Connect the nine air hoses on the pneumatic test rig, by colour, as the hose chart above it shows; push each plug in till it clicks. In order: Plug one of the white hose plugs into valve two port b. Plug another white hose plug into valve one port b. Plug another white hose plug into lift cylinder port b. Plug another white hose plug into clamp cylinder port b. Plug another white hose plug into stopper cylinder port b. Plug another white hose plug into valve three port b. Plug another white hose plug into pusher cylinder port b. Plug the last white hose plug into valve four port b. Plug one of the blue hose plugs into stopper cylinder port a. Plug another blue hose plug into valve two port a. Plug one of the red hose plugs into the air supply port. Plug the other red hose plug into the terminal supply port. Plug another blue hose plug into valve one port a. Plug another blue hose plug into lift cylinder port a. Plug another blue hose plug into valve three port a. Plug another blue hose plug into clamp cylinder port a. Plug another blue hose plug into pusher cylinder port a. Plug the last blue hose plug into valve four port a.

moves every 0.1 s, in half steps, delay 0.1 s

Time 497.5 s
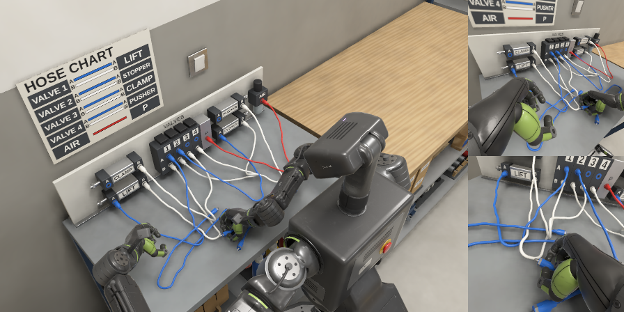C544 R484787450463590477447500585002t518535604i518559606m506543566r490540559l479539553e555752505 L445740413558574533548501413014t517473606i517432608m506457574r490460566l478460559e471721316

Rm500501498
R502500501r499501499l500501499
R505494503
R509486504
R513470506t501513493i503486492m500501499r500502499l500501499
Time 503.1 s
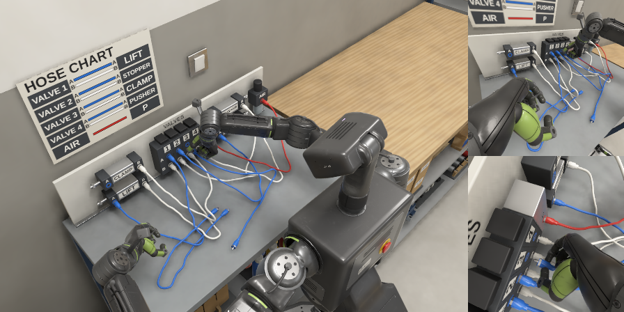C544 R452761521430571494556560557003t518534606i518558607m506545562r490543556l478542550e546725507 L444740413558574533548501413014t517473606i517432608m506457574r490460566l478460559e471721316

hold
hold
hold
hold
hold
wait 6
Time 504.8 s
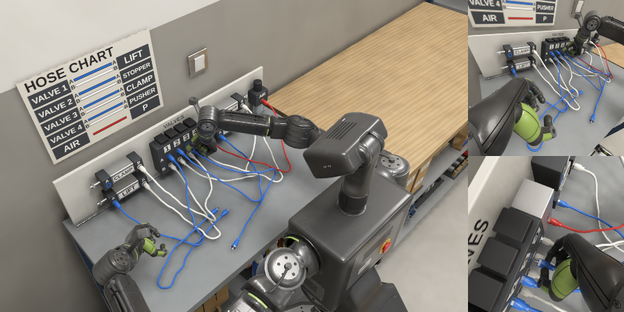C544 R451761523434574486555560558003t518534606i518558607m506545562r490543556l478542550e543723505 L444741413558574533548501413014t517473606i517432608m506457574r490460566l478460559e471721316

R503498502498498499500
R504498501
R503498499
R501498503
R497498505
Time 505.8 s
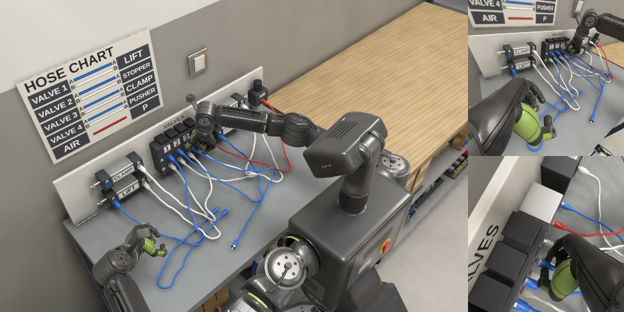C544 R451761524435574484555560558003t518534606i519558607m506545562r490543556l478542550e542720504 L445740413558574533548501413014t517473606i517432608m506457574r490460566l478460559e471721316

R501490503t501512494i502487492e495482497
R502490504t502514493i503486491e498486499
R502490504t502517491i503483491e498490499
R499492502e493492495
R500496500i502483490e493490493 Le500500500
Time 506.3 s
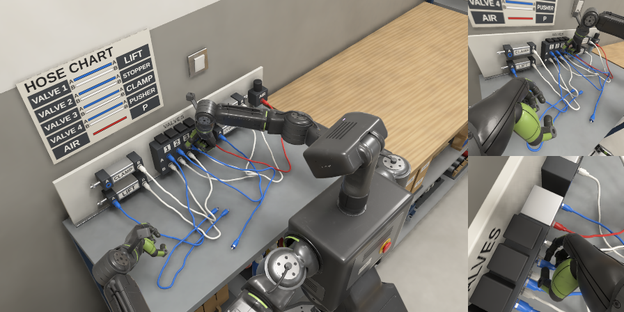C544 R450760525435574484555560558002t517535606i519559608m506545562r490543556l478542550e542717504 L445740413558574533548501413014t517473606i517432608m506457574r490460566l478460559e471721316

R500498500i504482489
hold
hold
hold
R496498502500504500500
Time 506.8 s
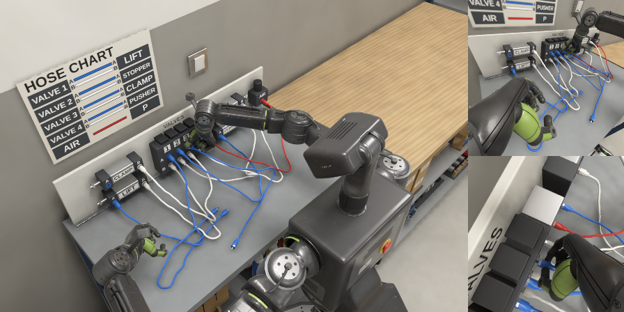C544 R450760525435574484555560558002t517535606i518559608m506545562r490543556l478542550e542716504 L445740413558574533548501413014t517473606i517432608m506457574r490460566l478460559e471721316

R492498502500508500500
R492496504
R490492508
R488492514
R485492514
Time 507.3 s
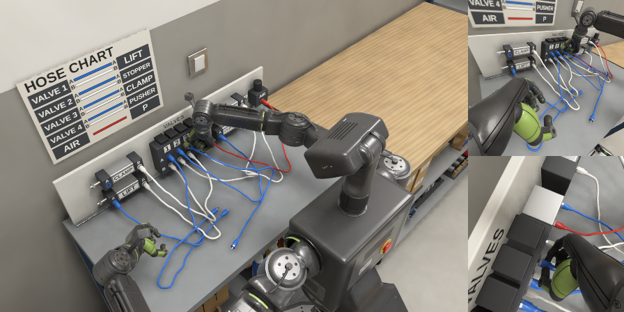C544 R449760526435575486558560555002t517535606i518559608m506545562r490543556l478542550e538715499 L445740413558574533548501412014t517473606i517432608m506457574r490460566l478460559e471721316

R488494511
R490496508
hold
R493496507502500501500
hold
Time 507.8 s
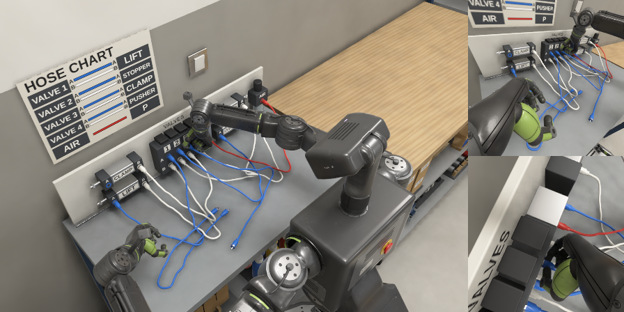C544 R448760526435575487558560555001t515536605i518560608m506545562r490543556l478542550e536715496 L445740412558574533548501412014t517473606i517432608m506457574r490460566l478460559e471721316

hold
R499496502504502505500
R508496496509506508500
R509498494509506508500
R509498494507506507500
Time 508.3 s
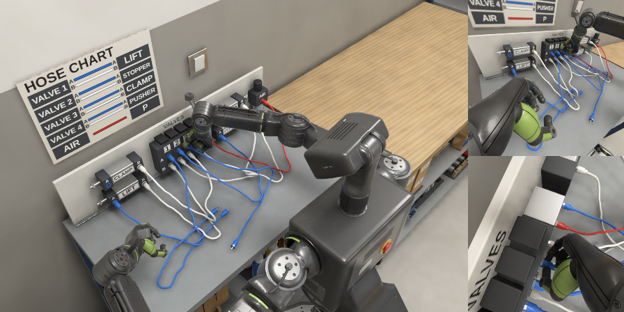C544 R448760526432573492558560555001t516536605i518559608m506545562r490543556l478542550e542717503 L444741413559574533549500413014t517473606i517432608m506457574r490460566l478460559e471721316

hold
Rt503513494i503485492
R508496496t502513493i503485491
Rt503515492i504483490
Rt502517490i503482488
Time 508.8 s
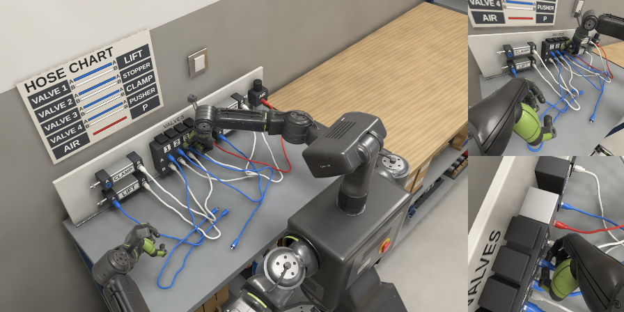C544 R448760526430571495557560556002t517535606i519559609m506545562r490543556l478542550e543717505 L444741413558574533548501413014t517473606i517432608m506457574r490460566l478460559e471721316

L504498501500502500500
Rt502511493i503488492m500499503r500499502l500499501 L509500504499508502500
Rt501501498i500499497m500499506r500498506l501499503 L518502510498516503500
R506496499t500494500i498507499m500498509l501498505 L530510523499532504500
Rt499491501i496509499m500500506r500498508l501498508 L544520535500550507500
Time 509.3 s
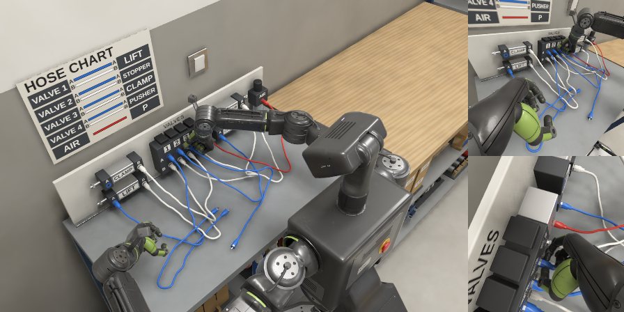C544 R449760526430571495557560556003t518534606i520560608m506544566r490541559l478541552e543717505 L447741414560575527540500408014t517473606i517432608m506457574r490460566l478460559e468719319

R508492498t499492501i498509500m500500506r500499505l500499507 L554528545498566511500
R512488496i498504500r500500504l500499506 L558532550498572511500
R523474491t500499500i499500500l500500502 L563534553500574510500e439466596
R536460486502498501500 L565536550502574511500
R550446488503492499500i500499500l500500499 L566538548505576511500
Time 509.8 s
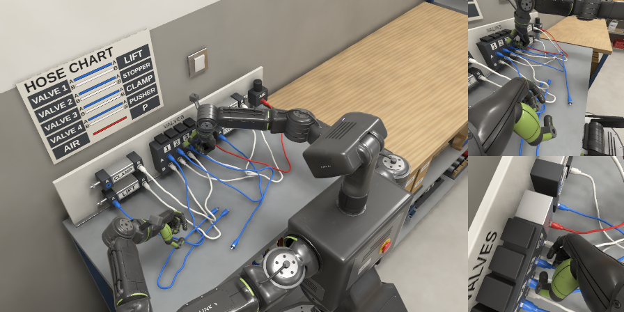C544 R452756524430571495557560556015t517526607i517568608m506544574r490540566l479539561e548715510 L461751426557581487477501403014t517473606i517432608m506457574r490460566l478460559e451711342

R563440490506484499500e551472542 L569542548506574509500
R577446497511472498500e571474551 L569544548506576509500
R591460505514462497500e592486556 L568546546506574509500
R603472510516456499500e610496556 L568548546509574508500
R610484510518452498500e615500548 L567550544510572507500
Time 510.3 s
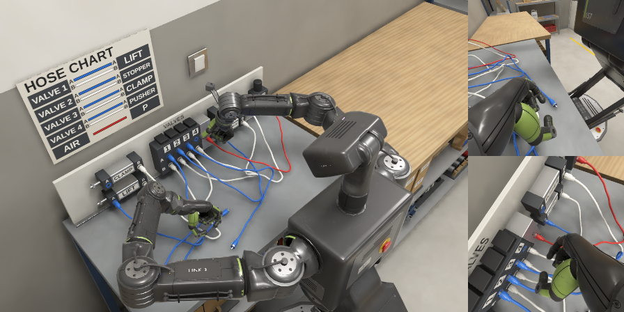C544 R472743524432572486542553573015t517526606i517568608m506544574r490541566l478539560e570711524 L478764438529586458418500443014t517473606i517432608m506457574r490460566l478460559e443710377

R614490508520450499500 L563548539509568504500
R614492508520450499500 L553542532508558503500e520516606
R612492509519448501500 L537530520506540502500
R612494506518448505500 L522518510504522501500
R612494506517450507500 L509506504503510499500
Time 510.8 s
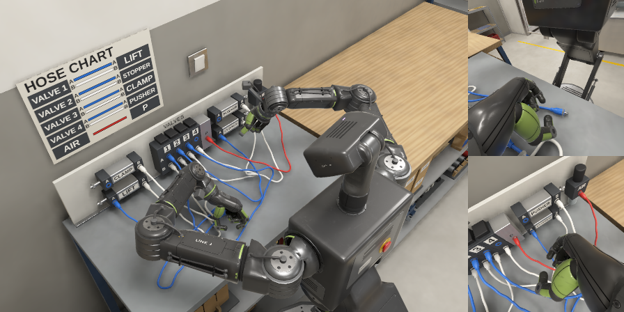C544 R503741526442576471502537593015t517526607i517568608m506544574r490541566l478539560e607714531 L491775447504590456400500491014t517473606i517432608m506457574r490460566l478460559e447714400

R609494507516450509500e646510471 L503500499
R609494507518450510500
R610494505516450511500
R610496505513450513500
R611496508511448515500
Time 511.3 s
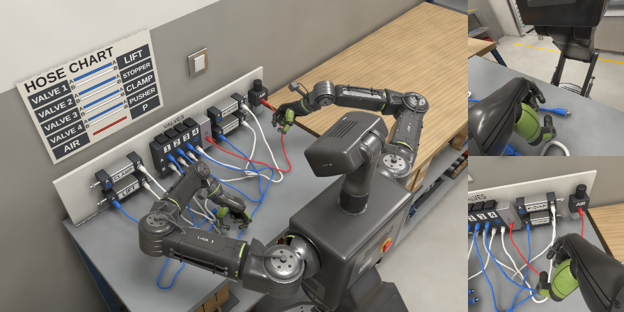C544 R533741528451576457456521587015t517526607i517568608m506544574r490541566l478539560e646716518 L491776448503590456400500494014t517473606i517432608m506457574r490460566l478460559e447715401

R611496508511448515500
R608496509511450515500
R596496508509456516500
R583496506507462515500
R557498502505472511500
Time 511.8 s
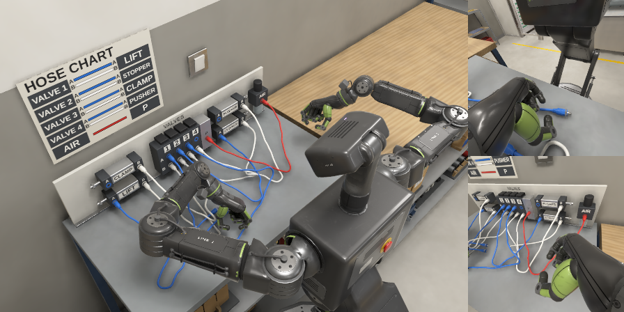C544 R562740530462575446421504561015t517526607i517568608m506544574r490541566l478539560e664714501 L491776448503590456400500494014t517473606i517432608m506457574r490460566l478460559e447715401

R532498500503482507500
R511498498
hold
hold
hold
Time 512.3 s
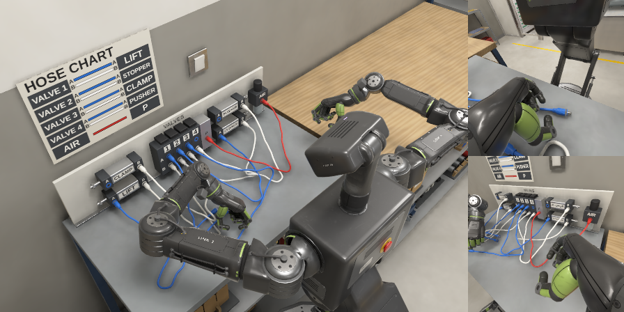C544 R568740531465574443415500552015t517526607i517568608m506544574r490541566l478539560e665714500 L491776448503590456400500494014t517473606i517432608m506457574r490460566l478460559e447715401

hold
R499498494 L499498494
hold
L498498496
hold
R499498497
hold
L500504493500510500500
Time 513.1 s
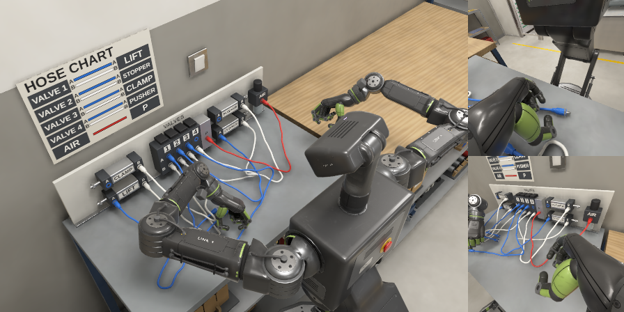C544 R568740531465574443415500552015t517526607i517568608m506544574r490541566l478539560e665714500 L491776447503590456400500494014t517473606i517432608m506457574r490460566l478460559e447715400

L502510487500522500500
L504516481499538502500
L505522475499554502500e514506536
L508526471500558500500e516506540
L506526473500554500500e514506536
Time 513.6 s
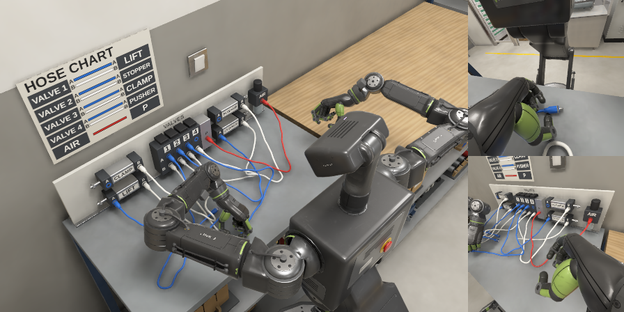C544 R568740531465574443415500552015t517526607i517568608m506544574r490541566l478539560e665714500 L492781442486590458405500532014t517473606i517432608m506457574r490460566l478460559e450717408

L504526481500538500500
L502524489500520500500
L502516494
L501510496500502500500t500495500i500505500
L499506497
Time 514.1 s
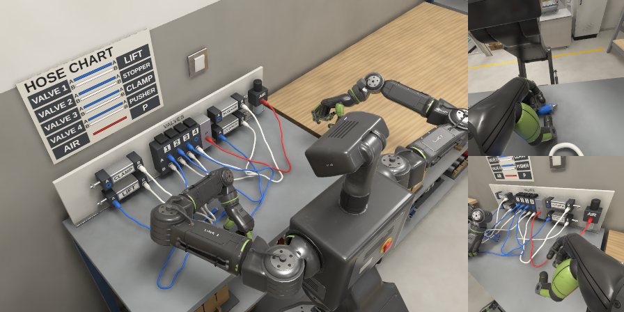C544 R568740531465574443415500552015t517526607i517568608m506544574r490541566l478539560e665714500 L492786440478590461413500549013t517473606i517433608m506457574r490460566l478460559e452719411

hold
Li501505500
Lt500503500i501505500
hold
Li500505500
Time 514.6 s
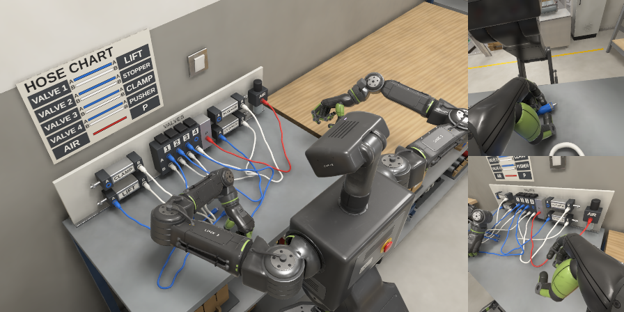C544 R568740531465574443415500552015t517526607i517568608m506544574r490541566l478539560e665714500 L492787440478590462413500550007t518471606i519441607m506457573r490460566l478460559e452719412

Li499500500
Lt500494498i501505497m500500499r500499499l501500499
Lt501487495i502510494m500500497r500500497l501500498
L499500497t501482492i503515491l501500497
L499492497500498500500t501485493i503513492m500500497r500500497
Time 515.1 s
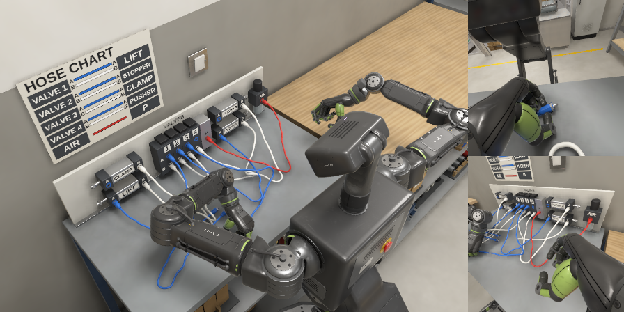C544 R568740531465574443415500552015t517526607i517568608m506544574r490541566l478539560e665714500 L492787440478590462413500550003t518468605i519444606m507456571r490460564l479460557e452719412

L499482497500494500500t501486494i503514493m500500497r500500497l500500498
L498472499500480500500t501491497i502510496m500500497r500500497l500500498
L498470499500462500500t500495498i501508497m500500497r500500497l500500498
L497474498500448500500m500500497r500500497l501499498e478486454
Re499504502 L497478498502442501500m500500497l500499498e477486445
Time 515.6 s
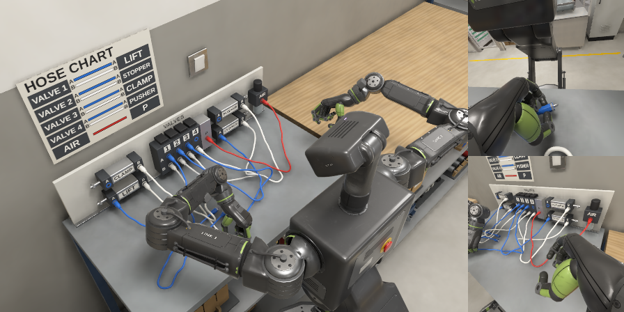C544 R568740531465574443415500552015t517526607i517568608m506544574r490541566l478539560e665714500 L492781440488590457403500526002t518467606i518443608m507456567r491460560l479460554e448717404

L498482499502452501500m500500497r500499497l500499498e482492449
Re498498499 L501488498501468498500e489498466
L501492498501484498500
Lm500499499r499499499l500499499
hold
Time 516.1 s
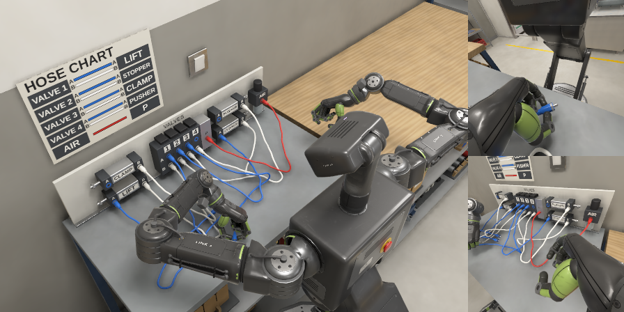C544 R568740531465574443415500552015t517526607i517568608m506544574r490541566l478539560e665714500 L492778440500590456400499499003t518467606i518443608m507456564r490459557l479459552e446715396

L499500497500500500500
Li502509495r500498499l500500499
L499498497
hold
hold
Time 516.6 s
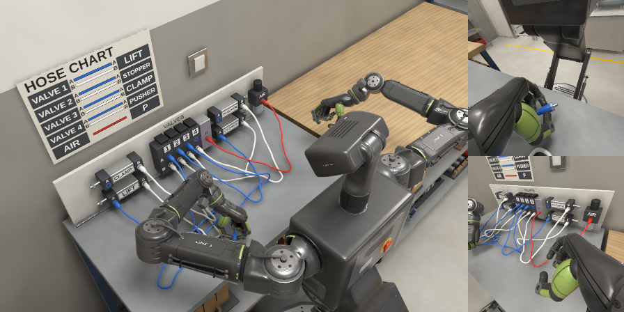C544 R568740531465574443415500552015t517526607i517568608m506544574r490541566l478539560e665714500 L492778440500590456400499499003t518467606i519443608m507455563r490457556l478458551e446715396

hold
hold
L503496499500490500500
L507492500500476500500
L511484502500454500500
L513478509500430500500e487486430
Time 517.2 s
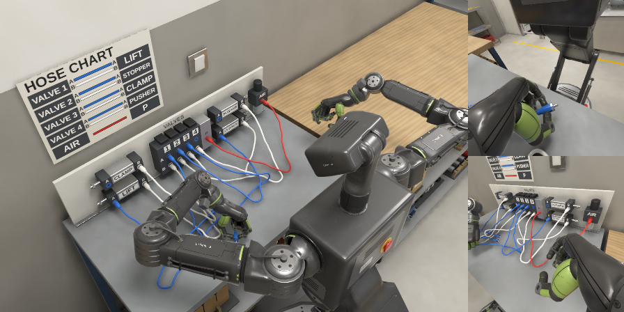C544 R568740531465574443415500552015t517526607i517568608m506544574r490541566l478539560e665714500 L494777441508590456402499480003t518467606i519443608m507455563r490457556l478458551e445715391

Re499506502 L515478517500412500500t501494496e489482420
L514480526500402500500t501492495i502511493e494482416
L512484532501398498500t501490494i502513492e499480417
L507482536503400499500t501488493i502514491e505470433
L498486530503418499500t502487493i502516490e507466454
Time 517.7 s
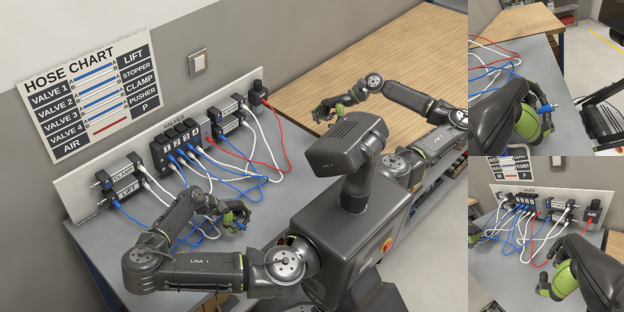C544 R568740530465574443415500552015t517526607i517568608m506544574r490541566l478539560e665715500 L498772450539590478454499411002t517466606i521443608m507455563r490457556l478458551e444709371

L492488526501436498500t502486492i501517489
L487490525500444500500t503487493i502515490e509448497
L486492524500448500500t502492496i502511494m500499499r500499499e514430512
L487490523500454500500t502494497i502509495e511446512
L485490521500456500500e503486502
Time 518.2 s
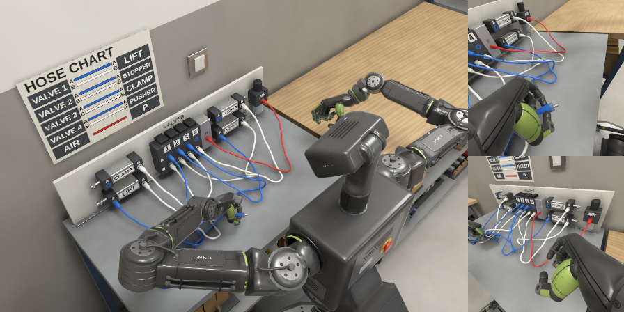C544 R568740531465574443415500552015t517526607i517568608m506544574r490541566l478539560e665715500 L495769458545589501505499400003t518466606i520443608m507455562r490456555l478458551e446695369

L483490522500458500500t501495497i500509495e495522494
L480490522500458500500
L476490525500452500500i500509495r500501500
L468486529502436501500
L460482531502418501500
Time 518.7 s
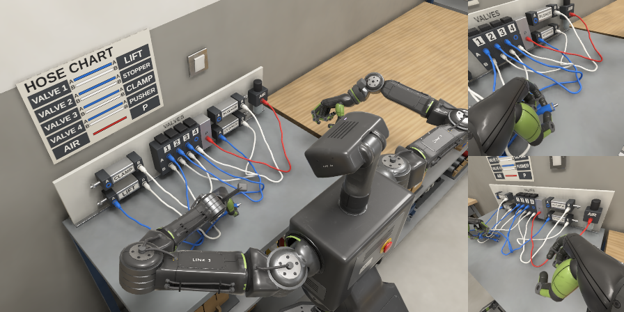C544 R568740530465574443415500552015t517526607i517568608m506544574r490541566l478539560e665715500 L489767465539590521549499413003t518467606i518443608m507454562r490457555l478458551e445703370

L453480526503408499500t501493496i502510494e498506559
L448480520503402499500t501491495i502512493e503490580
L440480513500398500500t501489494i503513492e512484596
L437480507499396502500t501488493i503515490e517484599
L431480499499400502500t502486492i504516489e518488583
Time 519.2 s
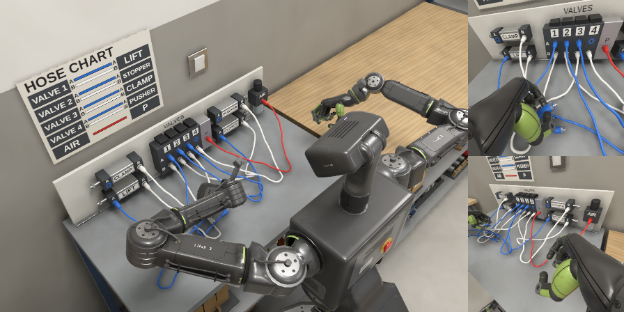C544 R568740531465574443415500552015t517526607i517568608m506544574r490541566l478539560e665715500 L473762471507589545599499486003t518466606i518443608m507454562r490457555l478458551e446701391

L424480487498408499500i504517489e514492553
L413478472499420497500e506494516
L405474459501434496500t501486492e499492484
L398470454501444496500
L395466455503450495500t500487494i503515491
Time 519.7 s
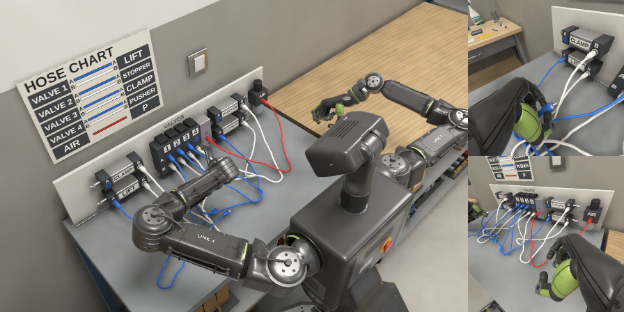C544 R568740530465574443415500552015t517526607i517568608m506544574r490541566l478539560e665715500 L448755464479589541585496553003t519466606i519443607m507454562r490457555l478458551e447700392

L395466459503454495500t500486492i503516489
L396464465503456495500
L392464470504456498500i503517489e500490486
L389466475504458498500e502490497
L391476479504460498500e502498508
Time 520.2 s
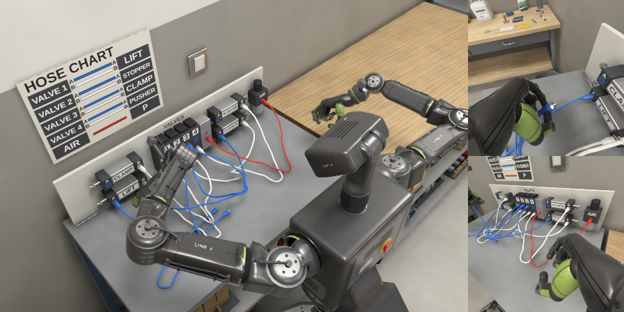C544 R568740531465574443415500552015t517526607i517568608m506544574r490541566l478539560e665715500 L418746455467589532555490583003t519466606i519443607m507454562r490457555l478458551e446699386

L400492483506464499500e501506516
L419514491509478497500e499512512
L442530499512496493500
L470528516518518488500
L491518530525540485500
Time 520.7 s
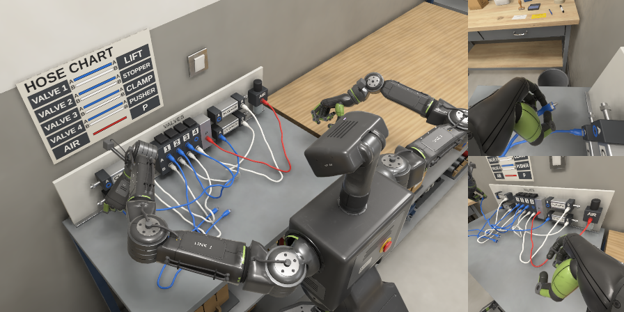C544 R568740531465574443415500552015t517526607i517568608m506544574r490541566l478539560e665715500 L399750455469588537543478588003t519466606i519443607m507454562r490457555l478458551e445702387

L500510536527548485500
L498508538525546485500
L494512537517534490500
L486514531511518495500
L487512523504508498500
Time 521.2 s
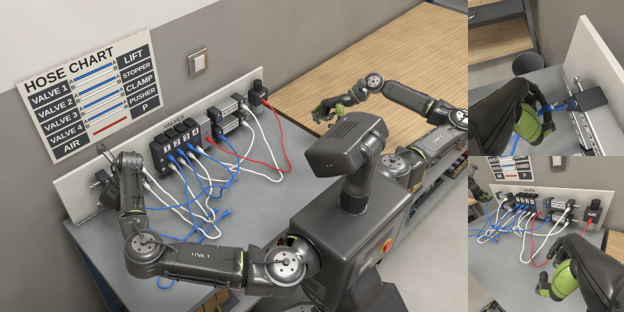C544 R568740530465574443415500552015t517526607i517568608m506544574r490541566l478539560e665715500 L398753465495581558565458564003t519466606i519443607m507454562r490457555l478458551e444707382

L492506512t500487493i503516490
L498502503t499491496i502512493r499499500
Lt499496498i502508495
L499498497i502509495
hold
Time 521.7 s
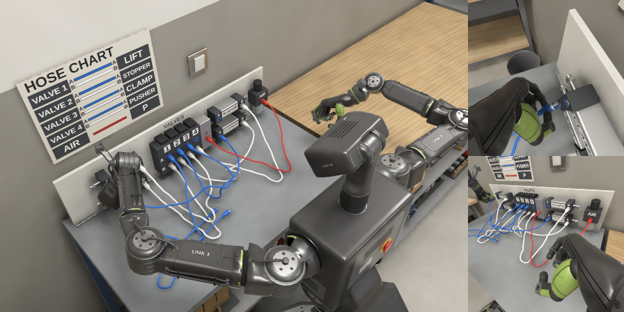C544 R568740530465574443415500552015t517526607i517568608m506544574r490541566l478539560e665715500 L397754467496581559566458563003t519467606i520443608m507454562r490456556l478458551e444708384

hold
L498500503498504496500
L494504508493508493500
L493506510491510492500
L494504508493508493500
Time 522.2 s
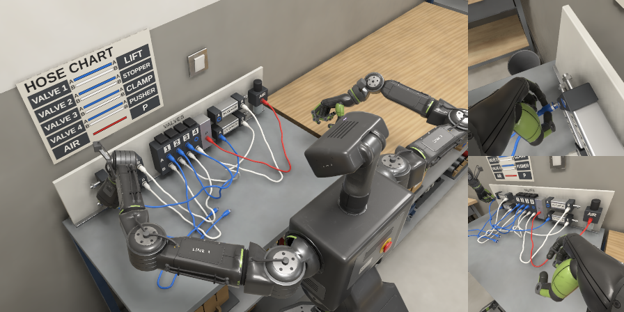C544 R568740531465574443415500552015t517526607i517568608m506544574r490541566l478539560e665715500 L396756469502583555567458561003t519467607i520443608m507454562r489456556l478458551e445708389

L494502508496504495500
L494498505498502499500
L496496502
L497494501t500494496i501510494
L497492501t500492496i501511493
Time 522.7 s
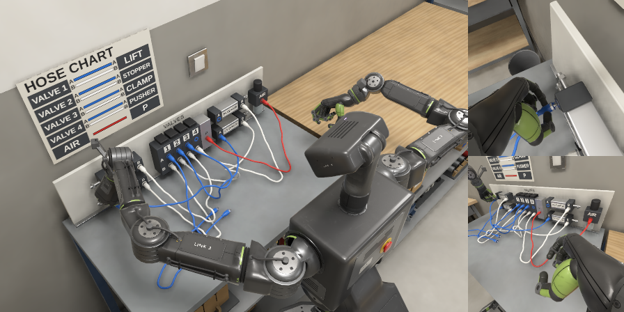C544 R568740530465574443415500552015t517526607i517568608m506544574r490541566l478539560e665715500 L395756470505584553567458561003t518467606i520443608m507454562r489456556l478458551e445708393

L497492501t501490495i502513492
L497492501t501489494i502514491
L498492499t502487493i504515490
L497490501t502485492i504517489
hold
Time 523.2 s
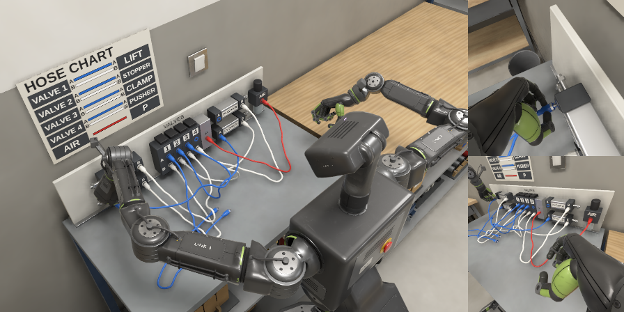C544 R568740530465574443415500552015t517526607i517568608m506544574r490541566l478539560e665715500 L394754471505584553567458561003t518467606i519443607m507454562r489456556l478458551e446708393

L498492499
L499490497
L500490500
L498490499
L497492501
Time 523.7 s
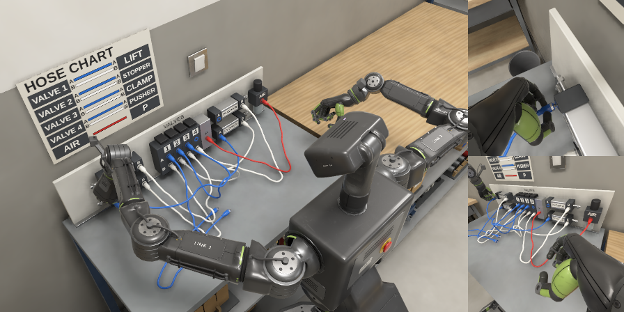C544 R568740530465574443415500552015t517526607i517568608m506544574r490541566l478539560e665715500 L394754471505585553567458561003t518466606i518443608m507454562r489456556l478458551e446707393

L496494499
hold
hold
hold
hold
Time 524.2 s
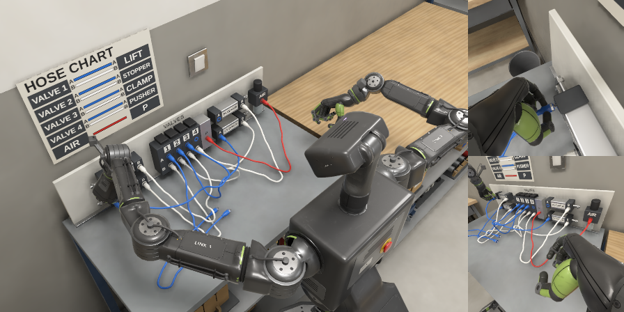C544 R568740530465574443415500552015t517526607i517568608m506544574r490541566l478539560e665715500 L394754471505585553567458561003t517466606i518443608m507454562r489456556l478458551e446707394

hold
hold
hold
hold
hold
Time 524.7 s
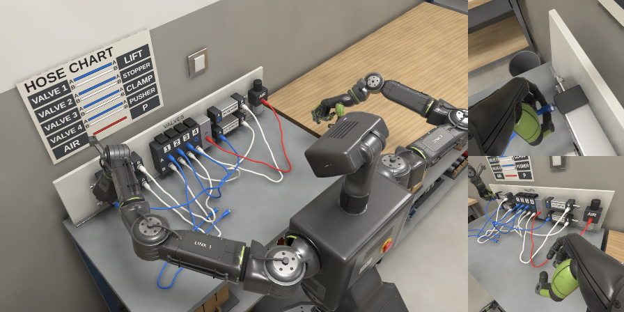C544 R568740530465574443415500552015t517526607i517568608m506544574r490541566l478539560e665715500 L394754471505585553567458561003t517466606i518443608m507454562r489456556l478458551e446707394

L498494503
L495492507
L493490510
L492488512
L490488515
L488488518
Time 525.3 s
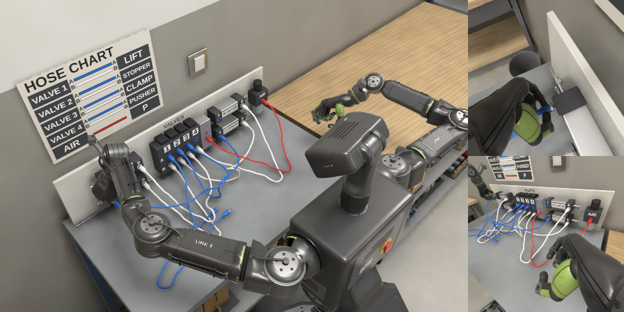C544 R568740530465574443415500552015t517526607i517568608m506544574r490541566l478539560e665715500 L393753471505585553567458561003t516466606i518443608m507454562r489456556l478458551e447707397

L489490516
L494494513t504485491i504517489
hold
hold
L498496503507498505500
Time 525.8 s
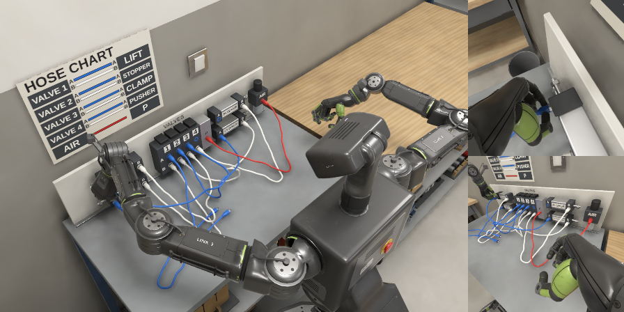C544 R568740530465574443415499552015t517526607i517568608m506544574r490541566l478539560e665715500 L392753473505585553567458561002t515466606i518442608m507454562r489456556l478458551e447708398

L501498498510496507500
L503498495510496510500
L503498495509496508500
L503498495507498505500
hold
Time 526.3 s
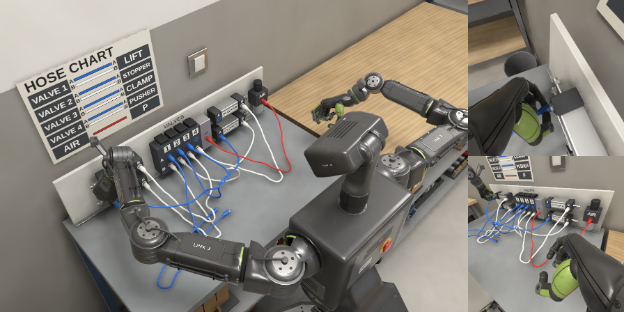C544 R568740531465574443415500552015t517526607i517568608m506544574r490541566l478539560e665715500 L393754473498581559567458561003t517466606i518443608m507454562r489456556l478458551e445709391

L501496496t502487492i503515490
Lt502488493i503513491
Lt501493497i502509495
Lt500498499i500503499
Lt500501500i500499500
L501498498t500503500i499497500
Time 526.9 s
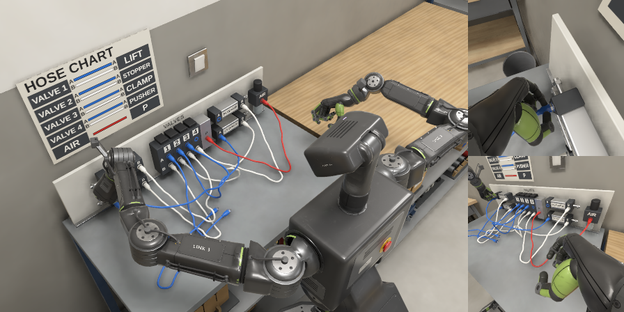C544 R568740531465574443415500552015t517526607i517568608m506544574r490541566l478539560e665715500 L393753472498580559567457560004t517467607i518442609m507454562r489456556l478458551e445709390

Lt500505500i500496499
Lt500509501i499490499m500501505r500502504l501501504
Lt500507501i499492499m500501506r501503506l500501503
Lt500502500i499495500m500502508r501504505l501502506
Lm500501507r500501505l500501503
